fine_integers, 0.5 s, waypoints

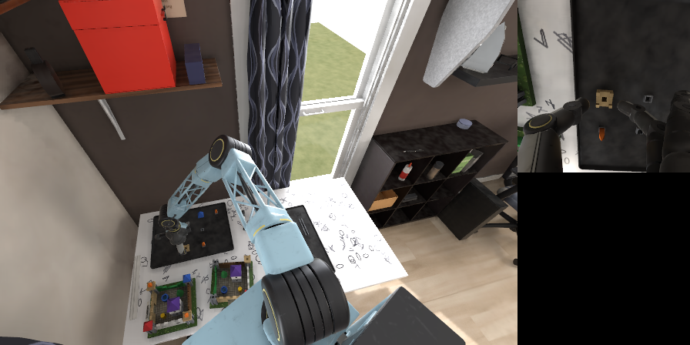R 714 105 64, -1 -1 -100, 92 -39 0, 49, tips 0 -37 175, 30 119 162, 0 35 178, -30 123 158. Base. Camera 4 154 1230, 55 -43 -72, -62 -79 0
71380,10483,6409,26186,17280,-144,4880,0,-3729,17549,3034,11920,16181,0,3481,17767,-3034,12321,15840,0,0,0

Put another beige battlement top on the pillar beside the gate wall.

71337,10146,4894,26186,17278,-144,3949,0,-3209,17549,3034,12393,15735,0,2717,17665,-3034,12356,15798,17,0,0
